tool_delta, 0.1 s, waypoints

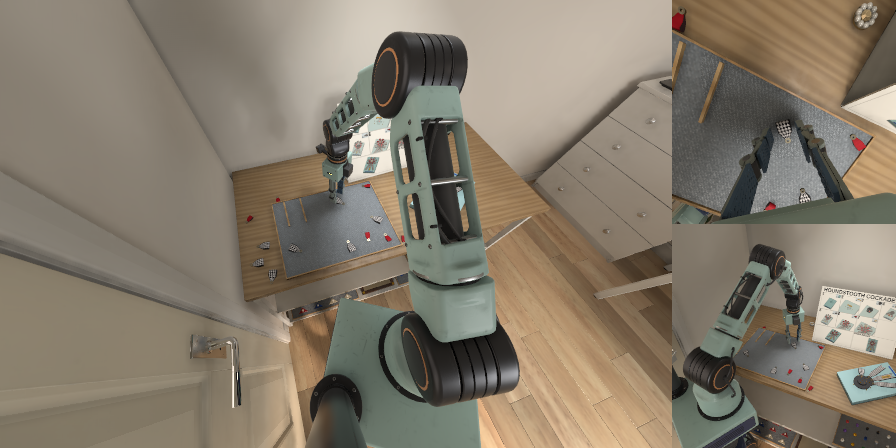R 4 677 544, 0 100 0, 51 0 86, 40. Base. Camera 731, 0 86 52, 100 0 0

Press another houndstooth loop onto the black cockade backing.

R500501510 B500499500
